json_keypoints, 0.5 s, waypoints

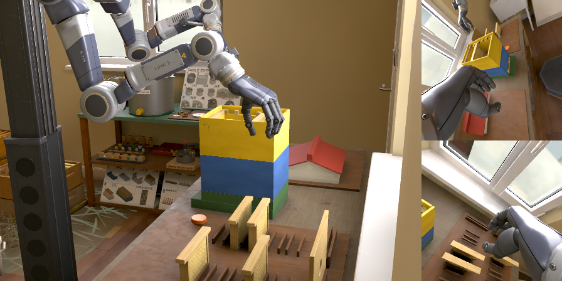R 569 -251 294, 6 4 -100, 97 -25 5, 29, tips 15 24 125, 21 68 126, 4 69 126, -12 70 122, -28 71 109. L 401 314 349, 0 -1 -100, -23 97 -1, 33, tips 15 -23 125, 21 -71 125, 4 -71 125, -12 -71 121, -27 -73 109. Base. Camera 557 -1384 605, -9 95 -28, 100 9 -2
{"right": {"points": [561.4, -255.8, 414.0, 544.6, -244.8, 293.2, 592.5, -256.9, 295.5], "thumb": [14.9, 24.5, 124.6], "index": [21.0, 68.5, 125.8], "middle": [4.2, 69.3, 125.9], "ring": [-12.2, 69.5, 121.6], "little": [-27.5, 70.9, 109.1]}, "left": {"points": [400.8, 314.9, 468.7, 395.2, 340.0, 348.5, 407.3, 288.5, 348.9], "thumb": [14.9, -23.1, 124.7], "index": [21.0, -70.7, 125.4], "middle": [3.9, -71.2, 125.5], "ring": [-12.2, -71.4, 121.4], "little": [-27.3, -72.9, 109.4]}, "base": [0.0, 0.0, 0.000]}

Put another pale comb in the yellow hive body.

{"right": {"points": [566.7, -418.4, 305.4, 550.3, -407.6, 184.5, 598.1, -419.8, 187.0], "thumb": [15.1, 23.7, 124.6], "index": [21.0, 68.4, 125.9], "middle": [4.3, 69.9, 125.9], "ring": [-12.2, 69.6, 121.6], "little": [-27.9, 70.2, 109.1]}, "left": {"points": [400.9, 314.8, 468.7, 395.3, 339.6, 348.5, 407.3, 288.5, 348.9], "thumb": [15.0, -23.1, 124.8], "index": [20.9, -70.8, 124.7], "middle": [3.9, -71.3, 125.5], "ring": [-12.2, -71.5, 121.4], "little": [-27.4, -73.0, 109.4]}, "base": [-0.1, 0.1, 0.000]}
